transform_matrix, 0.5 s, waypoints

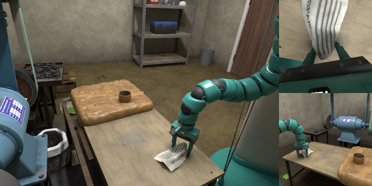R 206 -405 14, 0 0 -100, -18 -98 0, 62. Camera 852 -350 598, -82 -35 -46, -41 91 5
matrix: 0.983 -0.181 0.000 0.206 -0.181 -0.983 0.002 -0.405 0.000 -0.002 -1.000 0.014; gripper: 0.062

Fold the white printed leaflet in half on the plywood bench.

matrix: 0.983 -0.181 0.000 0.206 -0.181 -0.983 0.002 -0.406 0.000 -0.002 -1.000 0.014; gripper: 0.047
